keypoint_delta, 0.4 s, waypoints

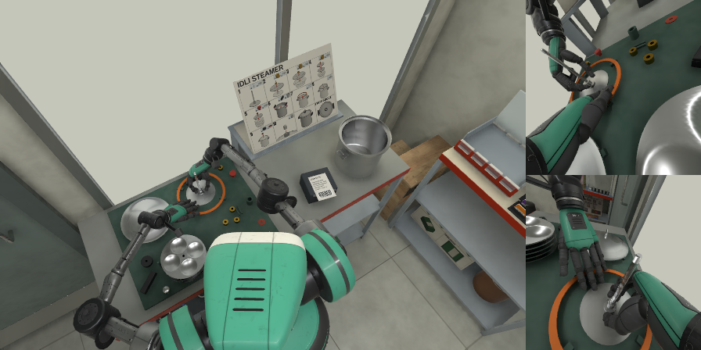R -261 1214 707, 5 93 -36, -99 1 -13, 27, tips 15 26 124, 23 67 125, 6 68 125, -10 40 66, -22 39 60. L -325 1242 556, -3 100 -6, -49 -7 -87, 27, tips 56 -104 74, 26 -141 101, 4 -152 104, -17 -145 98, -39 -120 88. Base. Camera 1252, 0 84 54, 100 0 0

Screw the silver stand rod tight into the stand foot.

R498500502491500499508500502t500504500i500496500m500496500r500500500l500500500 L500503501497498493501500500t500500500i501497496m500499496r500500501l499498497 B500500500
